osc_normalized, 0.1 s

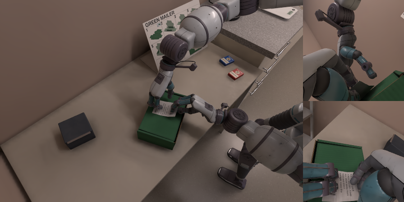R 543 355 912, -11 -19 -97, 21 95 -21, 46, tips 22 25 153, 30 91 154, 6 91 154. L 478 360 906, 76 40 -52, -52 -11 -85, 0, tips 21 -51 153, 29 -69 154, 6 -66 154. Base. Camera 284 819 1628, 34 -48 -81, -81 -59 0

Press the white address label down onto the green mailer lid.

[-0.002, 0.000, -0.021, 0.000, 0.000, 0.000, 0.22, 0.000, 0.000, 0.000, 0.000, 0.000, 0.000, 0.000, 0.000, 0.000, 0.000, 0.000, 0.000, 0.000, 0.000, 0.000, 1.00, 0.000, 0.000, 0.000, 0.000, 0.000, 0.000, 0.000, 0.000, 0.000, 0.000, 0.000, 0.000]
